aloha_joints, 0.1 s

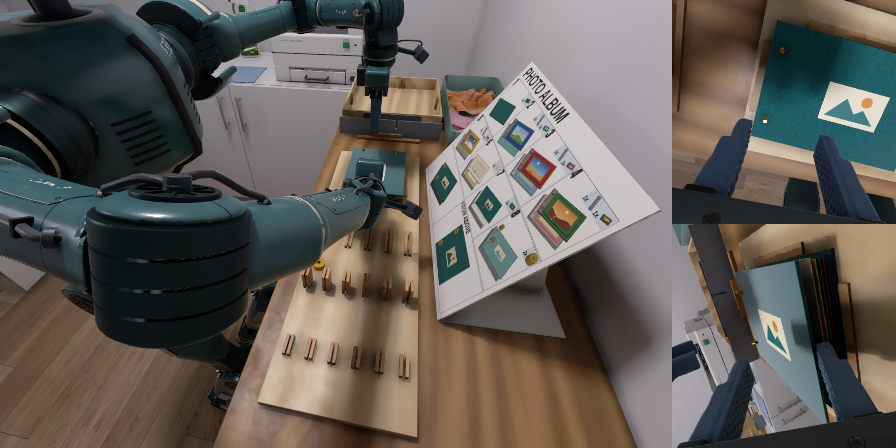R joints 98 15 -123 94 17 14 -18, 439 137 917, 0 88 -47, 0 -47 -88, 51. L joints 95 63 -85 110 -85 97 -131, 425 293 983, 0 0 -100, 3 -100 0, 50. Torso joints 360. Base. Camera 476 -388 1316, -15 69 -71, 98 20 -2
[1.654, 1.104, -1.491, 1.915, -1.485, 1.697, -2.294, 0.45, 1.710, 0.256, -2.146, 1.635, 0.303, 0.237, -0.317, 0.46, 0.360, 0.000, 0.000, 0.000]

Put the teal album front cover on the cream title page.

[1.649, 1.092, -1.490, 1.928, -1.486, 1.694, -2.120, 0.48, 1.698, 0.275, -2.149, 1.639, 0.293, 0.245, -0.329, 0.46, 0.361, 0.000, 0.000, 0.000]
